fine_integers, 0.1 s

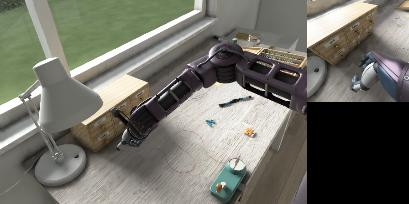R 603 20 74, 42 51 -75, 35 -85 -39, 16, tips 13 19 90, 14 59 90, 5 37 61, -8 34 55, -18 33 49. Camera 140 342 641, 55 -59 -59, -77 -64 -8
60257,1967,7400,-25355,-3390,-7018,1646,1306,1888,8956,1418,5905,9005,525,3684,6096,-831,3397,5452,-1772,3301,4946

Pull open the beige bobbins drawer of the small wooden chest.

64345,1366,4832,-25846,-1223,-7805,1371,1406,1888,9056,1418,5905,9205,523,3664,6157,-831,3397,5552,-1772,3301,5046
